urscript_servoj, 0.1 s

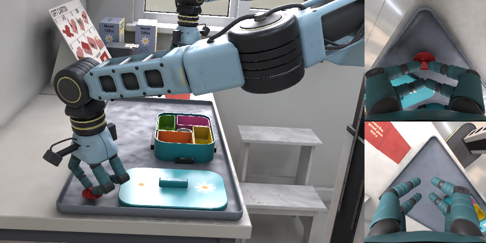R joints 62 74 -72 126 78 -87 -84, 379 -273 125, 0 0 -100, -70 71 0, 19, tips 18 -16 130, 19 19 131, -19 15 131, -19 -16 131. L joints 68 31 -84 57 -94 78 -21, 550 219 11, -12 -12 -99, 69 -72 0, 10, tips 19 11 108, 19 -15 109, -19 -7 108, -19 6 108. Torso joints 780. Base. Camera 447 908 422, -6 -93 -36, -100 4 6
servoj([1.0833, 1.2919, -1.2611, 2.2013, 1.3684, -1.5137, -1.4590]) # right
rq_move(211) # right
set_thumb([0.018, -0.016, 0.130]) # right
set_index([0.019, 0.019, 0.131]) # right
set_middle([-0.019, 0.015, 0.131]) # right
set_ring([-0.019, -0.016, 0.131]) # right
servoj([1.1789, 0.5382, -1.4670, 0.9942, -1.6376, 1.3643, -0.3750]) # left
rq_move(233) # left
set_thumb([0.019, 0.011, 0.108]) # left
set_index([0.019, -0.015, 0.109]) # left
set_middle([-0.019, -0.007, 0.108]) # left
set_ring([-0.019, 0.006, 0.108]) # left
set_torso([0.780])
set_base([0.000, 0.000, 0.0000])

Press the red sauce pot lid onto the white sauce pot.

rq_move(212) # right
servoj([1.1918, 0.5444, -1.4632, 1.0066, -1.6337, 1.3797, -0.3691]) # left
rq_move(241) # left
set_thumb([0.019, 0.010, 0.108]) # left
set_index([0.019, -0.012, 0.108]) # left
set_middle([-0.019, -0.005, 0.108]) # left
set_ring([-0.019, 0.005, 0.107]) # left
